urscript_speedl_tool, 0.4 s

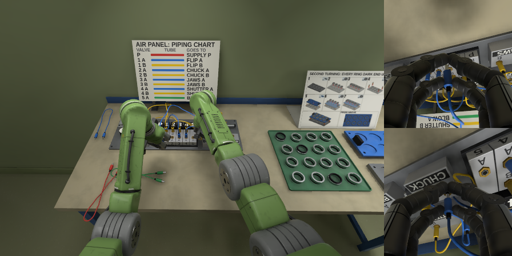R 64 654 600, 10 95 29, -91 -3 41, 0, tips 19 -6 146, 18 6 146, -18 12 147, -18 -12 147. L -131 594 494, 13 92 37, -94 0 34, 0, tips 18 6 146, 18 -6 146, -18 -12 146, -18 13 146. Base. Head 0 46. Camera 741, 0 72 70, 100 0 0

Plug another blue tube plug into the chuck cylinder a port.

speedl(in_tool([0.006, -0.002, 0.015, 0.00, 0.00, 0.00]), a=5) # right
rq_move(255) # right
set_thumb([0.000, 0.000, 0.000]) # right
set_index([0.000, 0.000, 0.000]) # right
set_middle([0.000, 0.000, 0.000]) # right
set_ring([0.000, 0.000, 0.000]) # right
speedl(in_tool([0.000, 0.000, 0.000, 0.00, 0.00, 0.00]), a=5) # left
rq_move(254) # left
set_thumb([0.000, 0.000, 0.000]) # left
set_index([0.000, 0.000, 0.000]) # left
set_middle([0.000, 0.000, 0.000]) # left
set_ring([0.000, 0.000, 0.000]) # left
set_base([0.000, 0.000, 0.000])
set_head([0.00, 0.00])
